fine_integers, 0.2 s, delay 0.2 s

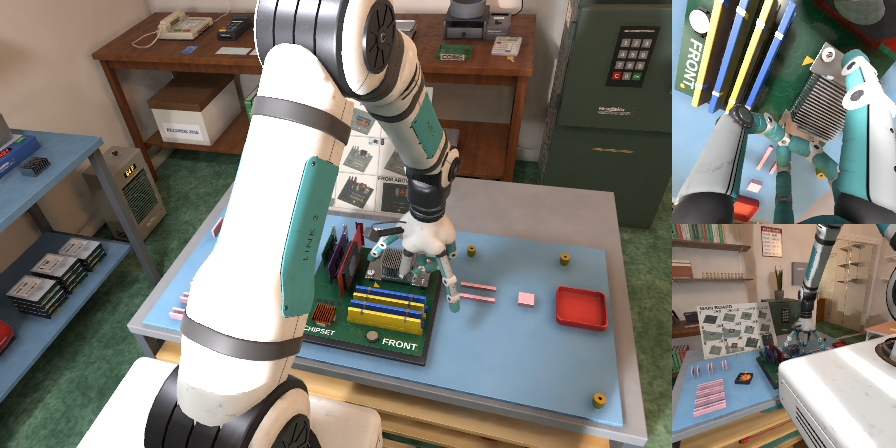R 553 -88 76, 0 5 -100, 90 -44 -3, 10, tips 0 -13 132, 95 -31 142, 8 11 132, -8 10 132, -94 -31 143. Base. Camera -115 -197 792, 70 28 -65, 29 -95 -10
55279,-8800,7640,-26270,-16337,-380,990,0,-1262,13229,9518,-3068,14217,782,1068,13235,-800,1025,13232,-9372,-3056,14279,0,0,0

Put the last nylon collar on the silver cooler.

55252,-8854,7429,-26232,-16361,-457,0,0,-962,13030,9439,-3033,14267,611,794,13049,-607,826,13067,-9413,-3083,14253,3,-1,2
